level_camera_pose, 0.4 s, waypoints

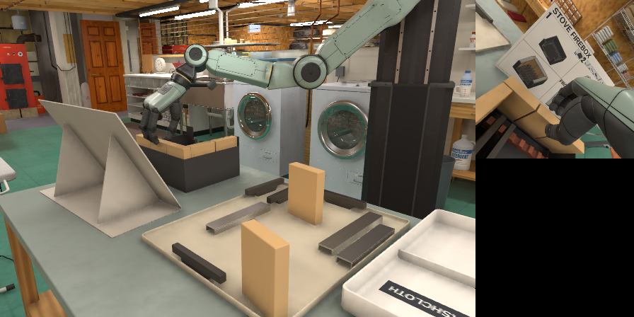R -235 230 1032, -16 98 13, -71 -2 -70, 30, tips 19 32 148, 30 81 149, 8 82 149, -14 52 69. Base. Camera 370, 0 28 96, 100 2 0
R441557508484598513429498430030t500500500i500500500m500500500r500500500 B500500500

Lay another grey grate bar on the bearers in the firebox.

R452551503490598514416498446036t501496501i501502501m500503501r500498509
